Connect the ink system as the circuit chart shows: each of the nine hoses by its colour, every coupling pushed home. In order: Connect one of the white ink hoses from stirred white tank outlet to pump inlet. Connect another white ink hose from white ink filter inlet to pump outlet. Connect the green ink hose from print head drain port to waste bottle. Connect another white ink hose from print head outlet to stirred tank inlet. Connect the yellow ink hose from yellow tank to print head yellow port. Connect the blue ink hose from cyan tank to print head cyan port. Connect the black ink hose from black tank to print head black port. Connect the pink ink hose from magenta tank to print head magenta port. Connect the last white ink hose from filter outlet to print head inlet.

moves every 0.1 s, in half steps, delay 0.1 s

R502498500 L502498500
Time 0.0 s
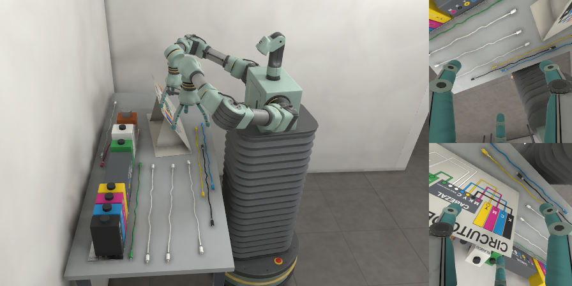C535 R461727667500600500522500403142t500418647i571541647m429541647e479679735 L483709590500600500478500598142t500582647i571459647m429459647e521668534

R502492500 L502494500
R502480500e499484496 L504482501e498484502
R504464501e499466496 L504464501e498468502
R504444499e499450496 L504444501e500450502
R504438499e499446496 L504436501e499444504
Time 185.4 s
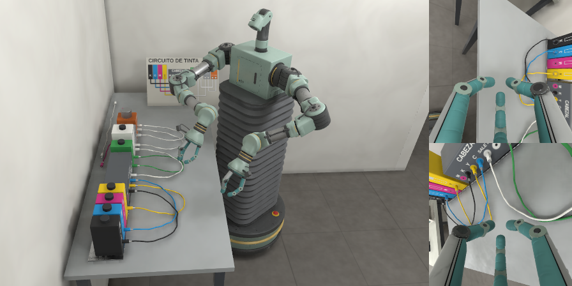C535 R475770605453577455555564553024t500480647i517510647m483510647e465716690 L524771552453577456444436447024t500520647i517490647m482490647e615693584

hold
hold
hold
hold
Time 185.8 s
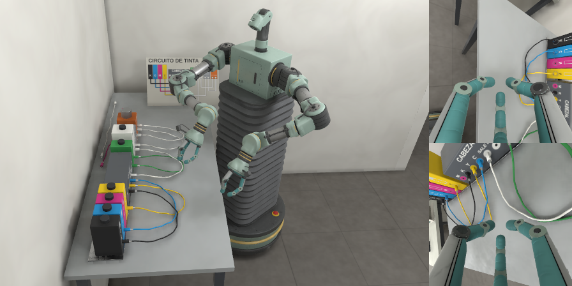C535 R475770604453577456555564553024t500480647i517510647m483510647e465716690 L524771551453577456444436447024t500520647i517490647m482490647e614693584

R497494540503504497500t500498500i502501500m498501500
R493492577507510495500t500497500
R491490615510514495500
R490488631511516494500
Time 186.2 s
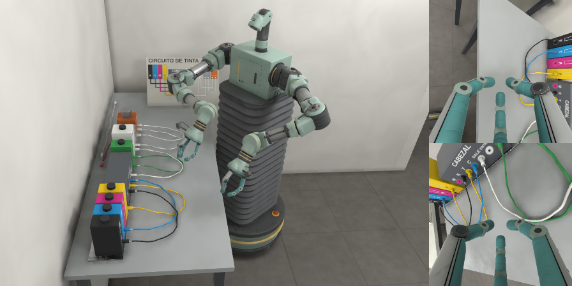C535 R474770614453579460559562552028t500478647i519511647m481511647e460715695 L524771551453577456444436447024t500520647i517490647m482490647e614693584

R489488641514518494500m499500500
R488488642515518492500
R490488644515518492500
R487488644515520492500
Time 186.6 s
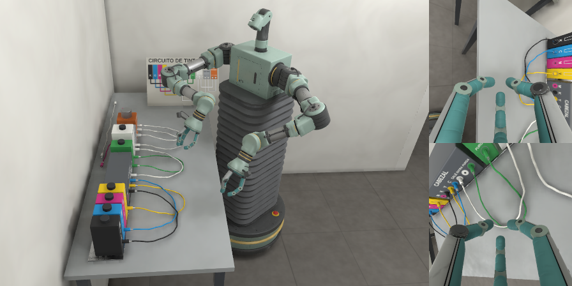C535 R472768638453583470566555550029t500477647i519511647m480511647e451709705 L524771551453577456444436447024t500520647i517490647m482490647e614693584

R487488647515520492500
R487488649515520492500
R488488648515518492500
R488490645515518492500
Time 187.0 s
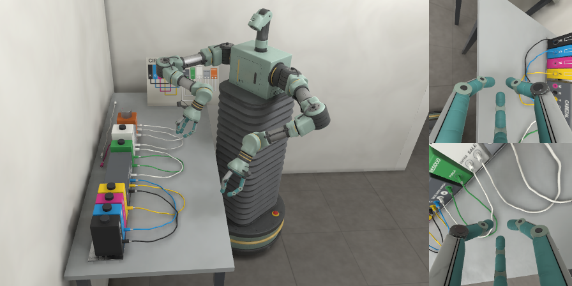C535 R470767663455587482574548547029t500477647i519511647m480511647e444701717 L524771551453577456444436447024t500520647i517490647m482490647e615693584

R482492643514518491500e468476590
R472494639514520491500e465488608
R454494633509518490500e469494633
R435496627508518488500e475502660
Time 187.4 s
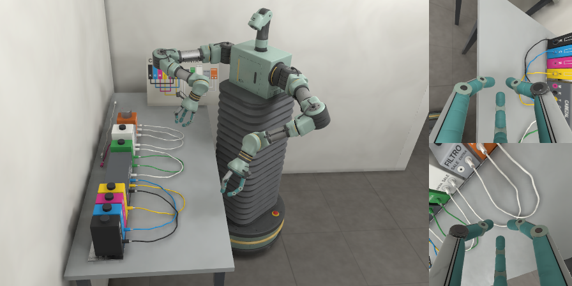C535 R466766686458590493581541541029t500477647i519511647m480511647e438697735 L524771551453577456444436447024t500520647i517490647m482490647e614693584

R414496614505516488500e483510684
R399494601502514489500
R392496591501512487500
R387496587498512487500
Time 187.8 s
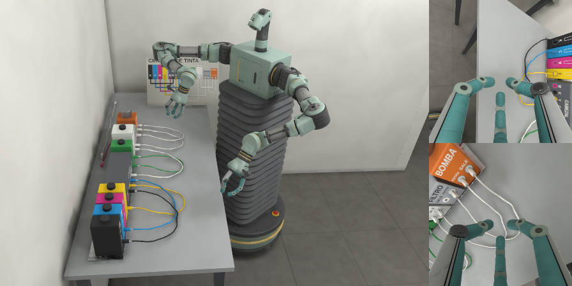C535 R450766704465594498587534535029t500477647i519511647m480511647e437699766 L524771552453577456444436447024t500520647i517490647m482490647e615693584

R386496588498512487500
R386494588497512489500
R387494590499512489500
R389496588499510489500
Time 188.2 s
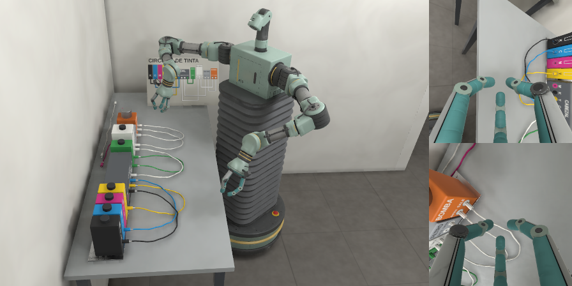C535 R430765719472596499592527528029t500477647i519511647m480511647e444699790 L524771552453577456444436447024t500520647i517490647m482490647e614693584

R389498588498510487500
R386498588497512489500
R386496588497512489500
R389496588498512490500
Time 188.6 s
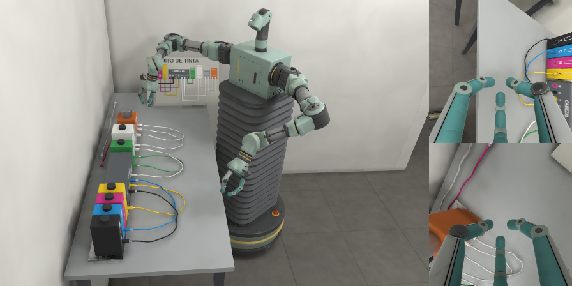C535 R411765734479598499596520521029t500477647i519511647m480511647e449699800 L524771552453577456444436447024t500520647i517490647m482490647e614693584

R390496590499512489500
R390498590499512489500
R389498588499512489500
R391504585499510489500
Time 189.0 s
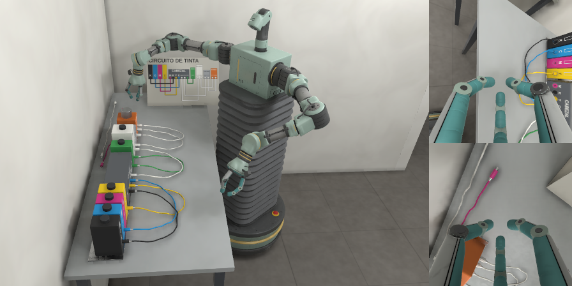C535 R392766749487599500598513514029t500477647i519511647m480511647e449699800 L524771552454577456444436447024t500520647i517490647m482490647e614693584

R397526579498510490500e467512441
R409552569498508493500
R433572548498506496500
R460576526501504499500
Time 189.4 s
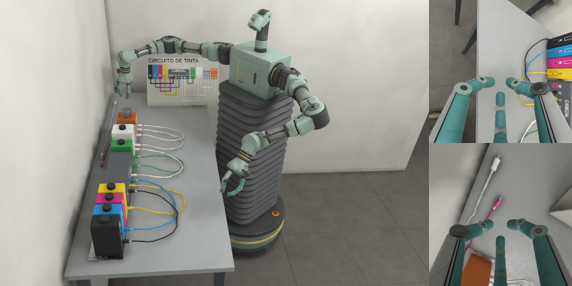C535 R375773761493600499599507509029t500477647i519511647m480511647e444703790 L524771552454577456444436447024t500520647i517490647m482490647e615694584

R484556509
hold
R501504501
hold
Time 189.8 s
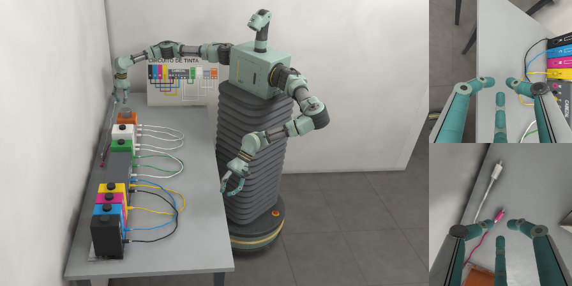C535 R373780763494600500599506508029t500477647i519511647m480511647e442706786 L524771552454577456444436447024t500520647i517490647m482490647e615694584

hold
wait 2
R503498497
R504498496
R504498496
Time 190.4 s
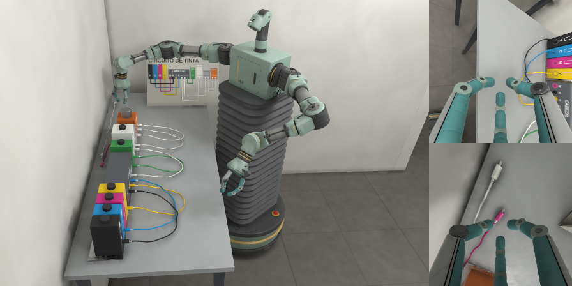C535 R373781763493600500599507508029t500477647i519511647m480511647e442706786 L524771552454577456444436447024t500520647i517490647m482490647e615694584

hold
hold
hold
R501518501499504501500
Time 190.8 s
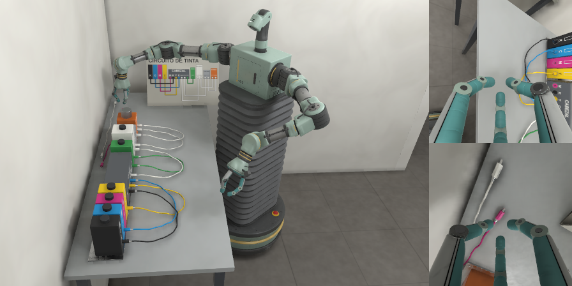C535 R373781762493600500599507508029t500477647i519511647m480511647e442706786 L524771552454577456444436447024t500520647i517490647m482490647e615694584

R500538503499508501500
R500556503500510500500
R500560503500510500500
R500558500
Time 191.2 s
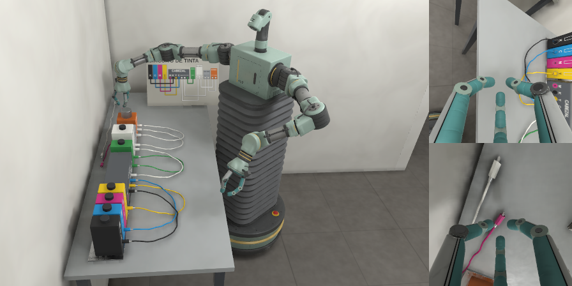C535 R372790762493600500600507502029t500477647i519511647m480511647e442710782 L524771552454577456444436447024t500520647i517490647m482490647e615694584

R499548501
R500530500
hold
hold
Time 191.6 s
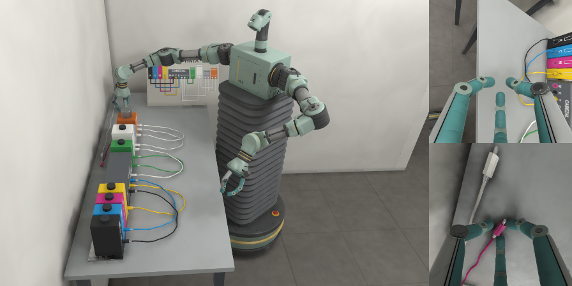C535 R372795762493600500600507502029t500477647i519511646m481511646e441714779 L524771552453577456444436447024t500520647i517490647m482490647e615694584

Ri501501500
hold
Rt500504500i497499501m503499501
R503502500500500500500t500505500i497499501m504498501
Rt500505500m504498500
